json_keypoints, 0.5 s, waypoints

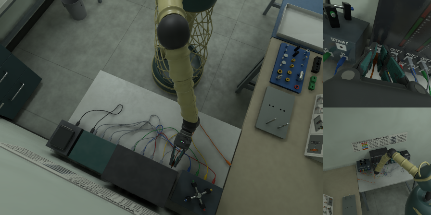R 949 -477 113, 68 -65 -34, -69 -73 1, 13. Base. Camera 983 -580 1175, -30 13 -95, 34 94 2
{"arm": {"points": [866.9, -399.3, 153.5, 959.9, -465.2, 112.6, 937.5, -488.8, 112.8]}, "base": [0.0, 0.0, 0.000]}

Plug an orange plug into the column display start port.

{"arm": {"points": [869.8, -402.8, 153.3, 960.3, -471.4, 112.4, 941.6, -490.9, 112.6]}}
